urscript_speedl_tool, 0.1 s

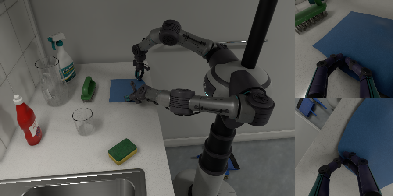R -37 694 1047, -2 100 -2, -62 -3 -78, 0, tips 0 -3 96, 8 4 97, -8 0 95. L -92 700 879, -55 62 57, 79 17 58, 3, tips 0 8 96, 8 -7 96, -8 -7 97. Camera 715, 0 62 78, 100 -1 0

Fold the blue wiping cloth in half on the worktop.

speedl(in_tool([0.001, -0.014, -0.050, 0.00, 0.00, 0.00]), a=5) # right
rq_move(170) # right
set_thumb([0.000, -0.142, 0.000]) # right
set_index([0.000, 0.140, 0.000]) # right
set_middle([0.000, 0.092, 0.000]) # right
speedl(in_tool([0.000, 0.000, 0.000, 0.00, 0.00, 0.00]), a=5) # left
rq_move(242) # left
set_thumb([0.000, 0.000, 0.000]) # left
set_index([0.000, 0.000, 0.000]) # left
set_middle([0.000, 0.000, 0.000]) # left
